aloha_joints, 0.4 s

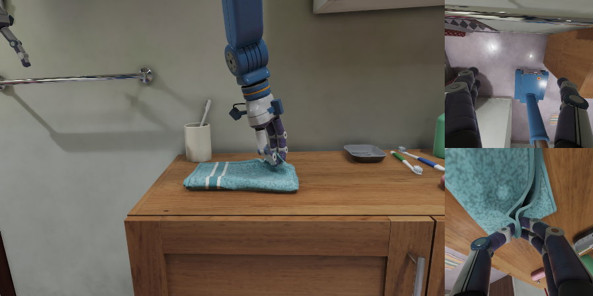R joints 117 34 86 -65 -26 53, 548 -495 61, 11 -25 -96, 88 -43 21, 1, tips 0 -11 146, 12 7 147, -12 7 148. L joints 132 0 66 0 -65 90, 659 226 307, 0 0 -100, 0 -100 0, 126, tips 0 75 145, 12 -74 147, -12 -74 147. Torso joints 822. Camera -153 -452 267, 96 11 -25, 10 -99 -5
[2.300, 0.001, 1.149, 0.000, -1.130, 1.568, 1.00, 0.000, 0.075, 0.145, 0.012, -0.074, 0.147, -0.012, -0.074, 0.147, 2.042, 0.600, 1.503, -1.129, -0.448, 0.926, 0.01, 0.000, -0.011, 0.146, 0.012, 0.007, 0.147, -0.012, 0.007, 0.148, 0.822]

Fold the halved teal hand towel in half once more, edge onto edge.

[2.297, 0.001, 1.147, 0.000, -1.133, 1.568, 1.00, 0.000, 0.075, 0.145, 0.012, -0.074, 0.147, -0.012, -0.074, 0.147, 1.835, 0.539, 1.084, -0.460, -0.612, 0.293, 0.00, 0.000, 0.023, 0.125, 0.012, -0.018, 0.133, -0.012, -0.020, 0.133, 0.822]
